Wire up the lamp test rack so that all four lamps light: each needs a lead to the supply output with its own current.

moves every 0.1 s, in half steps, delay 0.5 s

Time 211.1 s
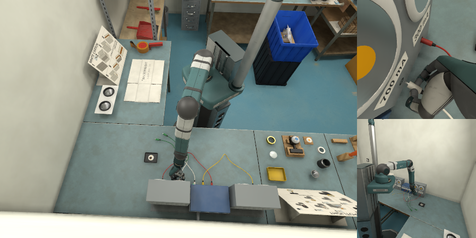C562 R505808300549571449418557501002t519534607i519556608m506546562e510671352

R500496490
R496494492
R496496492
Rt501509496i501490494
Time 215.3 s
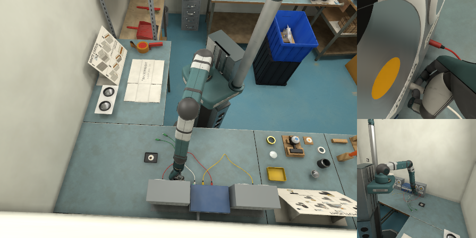C562 R504809295550572451418557501000t516536605i519556608m506546562e511673351

R493486517500502500500t501496501i499507499m500498507
R488474533500504500500i500502500m500498507
R485464543500504500500t501501501m500500506
R486458553i500499500m500500505
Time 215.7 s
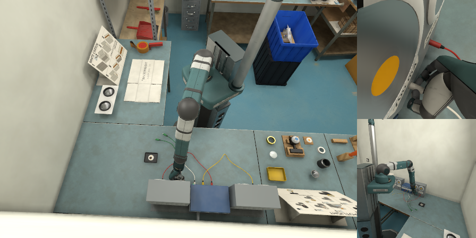C562 R505809295549572451418557500004t516533605i518559609m506546562e511673351

R482458570500492507500i500499500m500501503
R478464586502478516500
R470482598502464526500
R466502600502452533500
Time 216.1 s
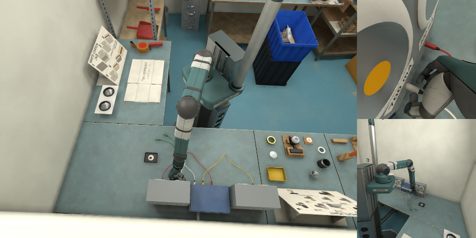C562 R503806298549572450418557502013t517527606i517567607m506543569e510669352

R465512602504448537500
R466514600507450539500
R466514600510450538500
R467516601512452539500
